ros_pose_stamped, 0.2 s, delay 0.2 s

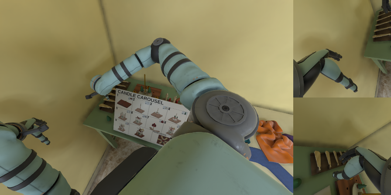R 531 -141 189, 0 -1 -100, 94 -34 0, 38, tips 12 14 105, 20 65 106, 5 65 106. L 441 155 264, 0 0 -100, -100 0 0, 81, tips 13 10 103, 18 -89 104, 3 -90 105. Base. Head -41 49. Camera 72 -52 667, 47 -43 -77, -66 -75 3
right_pose: {position: {x: 0.5308, y: -0.1409, z: 0.1892}, orientation: {x: 0.819, y: 0.574, z: -0.001, w: 0.003}}
right_gripper: {position: 0.0378}
right_thumb: {thumb_x: 0.0121, thumb_y: 0.0142, thumb_z: 0.1051}
right_index: {index_x: 0.0200, index_y: 0.0645, index_z: 0.1057}
right_middle: {middle_x: 0.0050, middle_y: 0.0647, middle_z: 0.1057}
left_pose: {position: {x: 0.4406, y: 0.1547, z: 0.2639}, orientation: {x: 0.707, y: -0.707, z: -0.002, w: 0.000}}
left_gripper: {position: 0.0806}
left_thumb: {thumb_x: 0.0128, thumb_y: 0.0103, thumb_z: 0.1033}
left_index: {index_x: 0.0178, index_y: -0.0890, index_z: 0.1043}
left_middle: {middle_x: 0.0034, middle_y: -0.0895, middle_z: 0.1053}
base: {forward: 0.0000, left: 0.0000, turn_left: 0.000}
head: {pan: -0.719, tilt: 0.850}

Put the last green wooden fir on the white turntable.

right_pose: {position: {x: 0.4947, y: -0.0873, z: 0.1200}, orientation: {x: 0.822, y: 0.570, z: -0.001, w: 0.003}}
right_gripper: {position: 0.0381}
right_thumb: {thumb_x: 0.0122, thumb_y: 0.0139, thumb_z: 0.1051}
right_index: {index_x: 0.0199, index_y: 0.0646, index_z: 0.1057}
right_middle: {middle_x: 0.0050, middle_y: 0.0648, middle_z: 0.1056}
left_pose: {position: {x: 0.4406, y: 0.1550, z: 0.2640}, orientation: {x: 0.707, y: -0.707, z: -0.001, w: 0.000}}
